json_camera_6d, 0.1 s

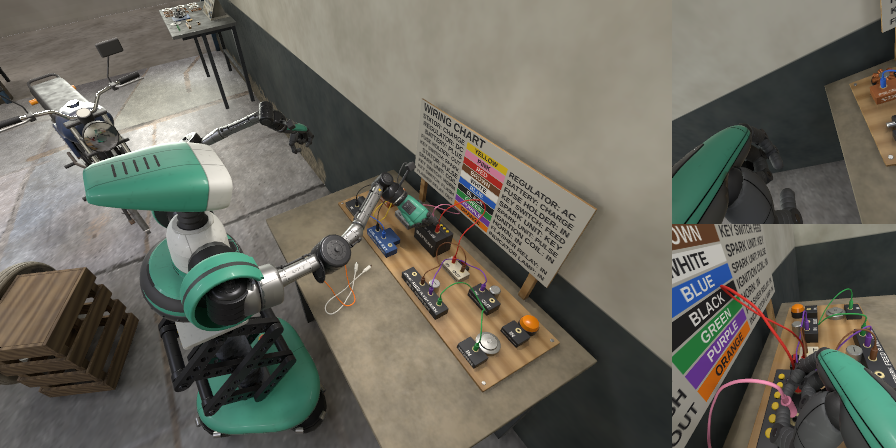R 336 -18 1183, 73 29 62, 31 66 -68, 1, tips 17 35 106, 19 55 108, 7 45 62, -10 44 55, -22 42 51. L -126 -288 1350, 15 73 67, -69 56 -46, 13, tips 17 -27 106, 18 -67 107, 6 -44 74, -10 -40 66, -22 -39 59. Base. Camera 984, -8 -69 -72
{"right": {"position": [0.336, -0.018, 1.183], "rotation": [0.608, -0.693, -0.387, 0.314, 0.658, -0.684], "gripper": 0.001, "thumb": [0.017, 0.035, 0.106], "index": [0.019, 0.055, 0.108], "middle": [0.007, 0.045, 0.062], "ring": [-0.010, 0.044, 0.055], "little": [-0.022, 0.042, 0.051]}, "left": {"position": [-0.126, -0.288, 1.350], "rotation": [0.711, 0.391, -0.585, -0.687, 0.564, -0.458], "gripper": 0.013, "thumb": [0.017, -0.027, 0.106], "index": [0.018, -0.067, 0.107], "middle": [0.006, -0.044, 0.074], "ring": [-0.010, -0.040, 0.066], "little": [-0.022, -0.039, 0.059]}, "base": [0.000, 0.000, 0.000]}

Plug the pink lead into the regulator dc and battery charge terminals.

{"right": {"position": [0.336, -0.015, 1.188], "rotation": [0.611, -0.690, -0.389, 0.315, 0.662, -0.680], "gripper": 0.000, "thumb": [0.019, 0.044, 0.102], "index": [0.021, 0.047, 0.103], "middle": [0.007, 0.045, 0.062], "ring": [-0.010, 0.044, 0.055], "little": [-0.022, 0.042, 0.051]}, "left": {"position": [-0.126, -0.288, 1.351], "rotation": [0.711, 0.391, -0.584, -0.687, 0.564, -0.458], "gripper": 0.014, "thumb": [0.018, -0.027, 0.106], "index": [0.018, -0.067, 0.107], "middle": [0.006, -0.044, 0.073], "ring": [-0.010, -0.040, 0.066], "little": [-0.021, -0.039, 0.059]}, "base": [0.000, 0.000, 0.000]}
